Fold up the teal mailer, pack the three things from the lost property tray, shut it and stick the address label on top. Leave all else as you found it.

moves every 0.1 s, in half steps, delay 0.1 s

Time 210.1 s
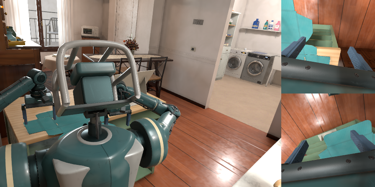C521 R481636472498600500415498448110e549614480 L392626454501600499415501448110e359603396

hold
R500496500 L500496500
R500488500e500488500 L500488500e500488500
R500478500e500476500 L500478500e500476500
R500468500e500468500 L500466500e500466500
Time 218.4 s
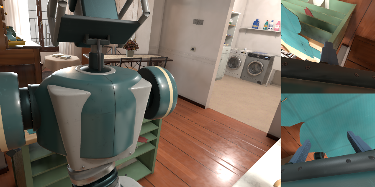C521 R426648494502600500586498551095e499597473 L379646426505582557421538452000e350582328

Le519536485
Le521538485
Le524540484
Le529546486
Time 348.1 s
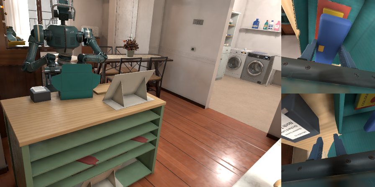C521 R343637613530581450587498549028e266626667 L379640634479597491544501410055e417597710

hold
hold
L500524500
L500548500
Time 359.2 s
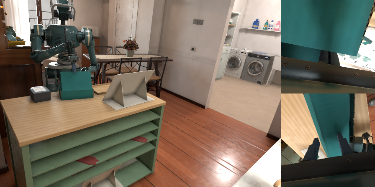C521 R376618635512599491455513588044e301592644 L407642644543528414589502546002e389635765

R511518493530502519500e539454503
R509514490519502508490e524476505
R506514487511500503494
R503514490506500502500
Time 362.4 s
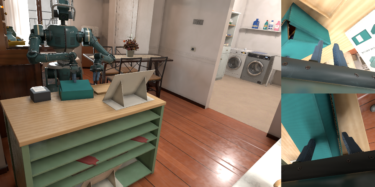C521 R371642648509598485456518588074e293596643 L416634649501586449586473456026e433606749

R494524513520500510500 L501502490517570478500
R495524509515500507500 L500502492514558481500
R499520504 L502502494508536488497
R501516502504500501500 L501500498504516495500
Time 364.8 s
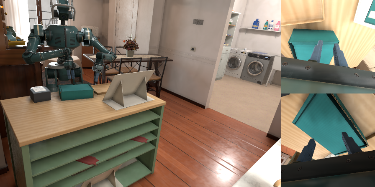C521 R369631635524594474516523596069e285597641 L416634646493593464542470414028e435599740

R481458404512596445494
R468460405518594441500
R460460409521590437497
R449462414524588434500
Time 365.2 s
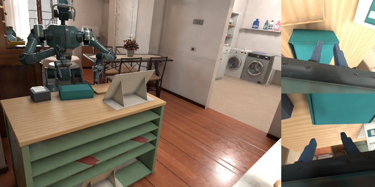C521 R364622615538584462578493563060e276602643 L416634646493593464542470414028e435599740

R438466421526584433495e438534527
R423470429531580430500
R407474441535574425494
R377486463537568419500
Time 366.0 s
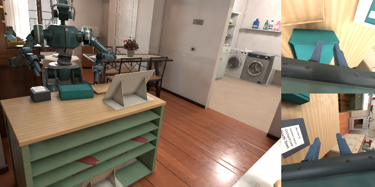C521 R322615599565553445540415465042e239619669 L416634646493593464542470414028e435599740

R413560597499496475500e485550698
R421580616492490485500e504534716
R443592600489490495500e498502675
R466596565492492500500
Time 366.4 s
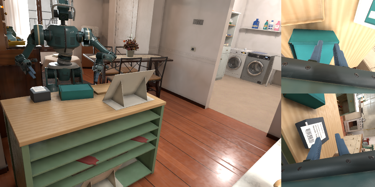C521 R304627619574541446526410466036e230626707 L416634646493593464542470414028e435599740

R485572531496496501500
R494532513498498499500
R501506504
hold
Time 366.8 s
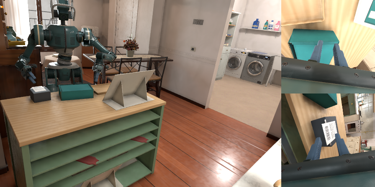C521 R301639625575539447526408470036e229623722 L416634646493593464542470414028e435599740

hold
hold
R511512491
R518524480
R526528470
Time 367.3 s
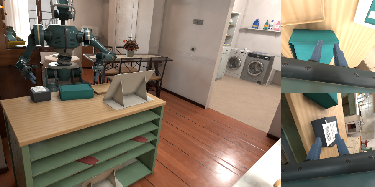C521 R302640624575539447527408470036e229624721 L416634647493593464542470415028e435599740

R526522468500500500496
R525516472
R520512477500500500492
R513508485
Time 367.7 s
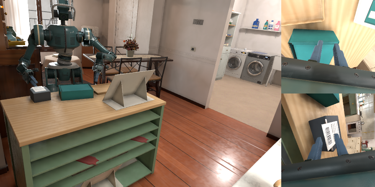C521 R307645618575539447527408470028e234627715 L416634646493593464542470414028e435599740

R507502490
hold
hold
hold
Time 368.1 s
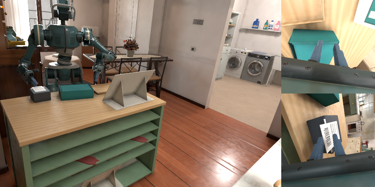C521 R309645616575539447527408470024e235629712 L416634646493593464542470414028e435599740

R502502499
R504502495500500500476
hold
hold
hold
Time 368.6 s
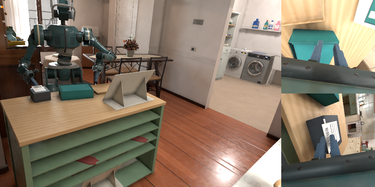C521 R309646615575539447526408470007e236629711 L416634646493593464542470414028e435599740

hold
hold
hold
R497498503
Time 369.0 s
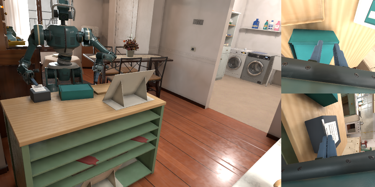C521 R310645615576538447526408471000e236629711 L416634646493593464542470415028e435599740

R497488503
R500472500
R502460494
R507452490
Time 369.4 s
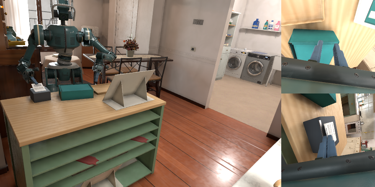C521 R309641615576539447526408470000e235629711 L416634647493593464542470414028e435599740

R510450488
R512446487
R513448485
R512452487
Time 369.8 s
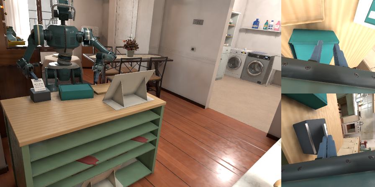C521 R312630612575539447527408470000e236629706 L416634646493593464542470414028e435599740

R512460493503500503500
R522472511520502523500
R535484529537506544500
R548484548544510555500e560488368
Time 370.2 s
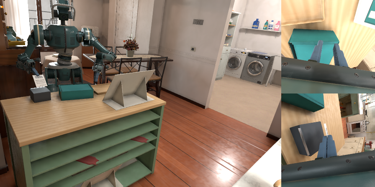C521 R316623613570552451536415461000e238629696 L416634646493593464542470415028e435599740

R563480563542514556500
R590484569529516542500
R615494568512516524500
R639512558492512500500
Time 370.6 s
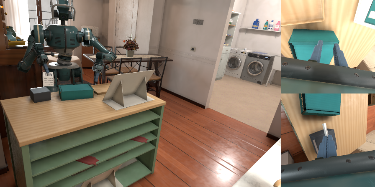C521 R332620625543582462555443439000e255626671 L416634646493593464542470414028e435599740

R651522545475510480500e573522534
R651526533461510463500e540528560
R640520527454510453500e522530573
R611514527457506454500e508528571
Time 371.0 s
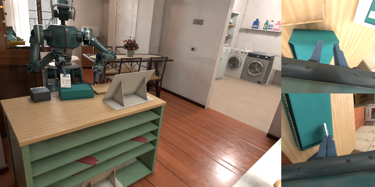C521 R362624634550565442539424448000e273630675 L416634646493593464542470414028e435599740

R576510525468502461500e501520559
R539506516480500477500e495510536
R513506506
hold
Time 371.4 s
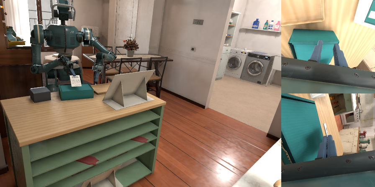C521 R376625638560539430519408465000e275634686 L416634646493593464542470415028e435599740

hold
hold
R500500500
R500510500 L495500494501500502500
R501528502 L488502484503498505500
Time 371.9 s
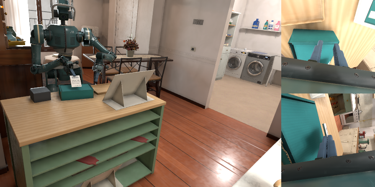C521 R376625638560539431519408465000e274634687 L416634646493593464542470414028e435599740

R499544504 L472502475506498508500
R497550510 L451504469509500511500
R494550513e480506517 L435508466512502514500
R493546517e480504517 L424512463514502517500
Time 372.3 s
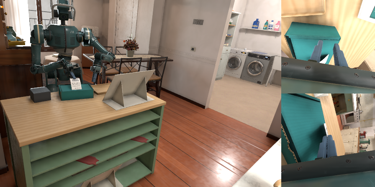C521 R376633639560539431519408465000e272635690 L411635642488594468544476414028e432600733

R493540515e482504518 L418516459516502517500
R495536515e487502517 L416522458515500519500
R497528511 L425530463514500517500
R498518508 L438536471511500514500
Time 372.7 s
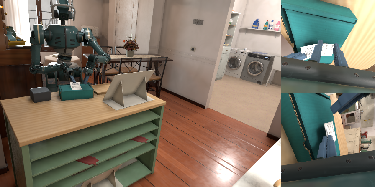C521 R375642642560539431519408465000e269636694 L394639633475594478546492411028e422601720

R499510504 L456538480508500509500
L474536488505500506500
L487530494
L494526498
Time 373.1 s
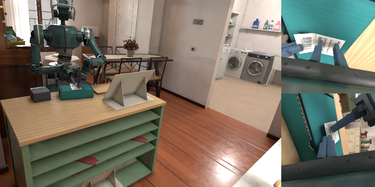C521 R374644643560539430519408465000e268636695 L384645629468594484546501411027e415602713

R502496501502498499514
R502492499
R502488499500500500500
hold
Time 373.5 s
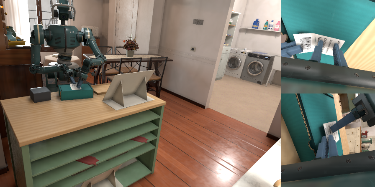C521 R374644642560539431518409464009e268636694 L384645629469594483546500411027e414602713

R497496503
R491494508 L493526502
R483490516
R476486524 L493526502
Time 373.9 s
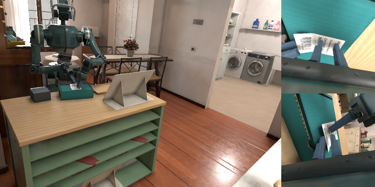C521 R373642644560539430519408465014e268636695 L385646628469594483546499411028e414602713

R472484529e473500515 L493518502
R469480533e469498505 L493502504
R470482531e468498501 L488486513
R473482527e473496498 L481474530
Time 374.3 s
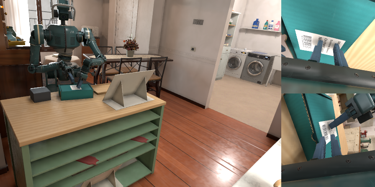C521 R368638650560539430519408464014e262636698 L384645628469594484546500411029e415602713

R481486521e481496492 L482476539
L483500537
L486524525
L492536512
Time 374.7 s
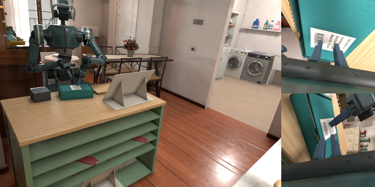C521 R363636654560539430519408464014e258635697 L380642635468594484546501411028e417604717

L499532504
L499522502
L499524502
hold
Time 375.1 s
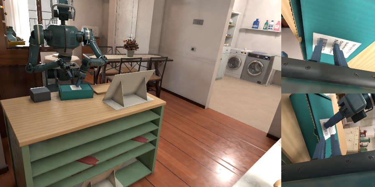C521 R364636654560539430518408465014e258635697 L380646636468593483546500411028e417606719

hold
hold
L499524502
hold
R501502496
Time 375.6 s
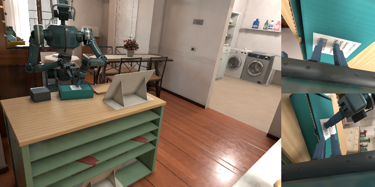C521 R363636654560539430518408465014e258635697 L380646636468593483546499411028e417606719

hold
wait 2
R501494498500500500514 L499506504504500501504
R498486501500500500528 L500484506504500501516
R495474503 L519454512
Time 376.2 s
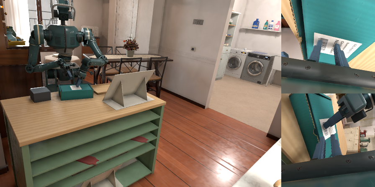C521 R363635654560539430518408465019e258635697 L379646637468593484546500411036e417606719

R494468507500500500532 L544430521500500500517
R494466507e504498493 L571428536
R496470507500500500528e504496480 L584438546500502500517
R496476505e503496482 L588454547
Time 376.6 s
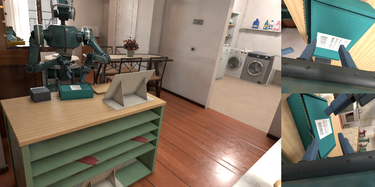C521 R362629655560539430518408464055e259636697 L390632642468593484546500411062e423602722

R497482503e502500492 L579470542
R497492503 L548484527502500501500
L518496510
R500500500
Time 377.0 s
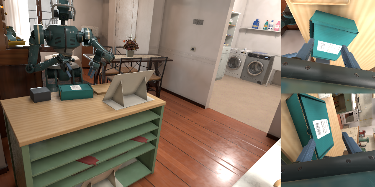C521 R362625656560539430519408465070e260635694 L403627650468593484546501411070e432598731

hold
L500500500
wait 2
R499500502
hold
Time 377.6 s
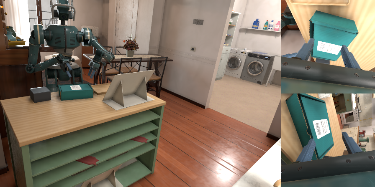C521 R362625656560539430519408465070e260635695 L403627650468593485546501411070e432598731

hold
hold
hold
hold
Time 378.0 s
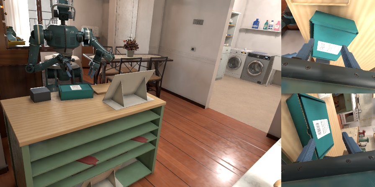C521 R362625656560539430519408465070e260635695 L403627650468593485546501411070e432598731

hold
hold
hold
hold
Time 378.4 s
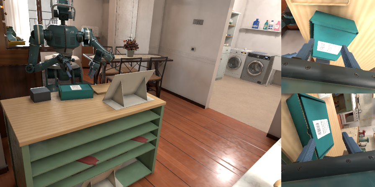C521 R362625656560539430519408465070e260635695 L403627650468593485546501411070e432598731

done
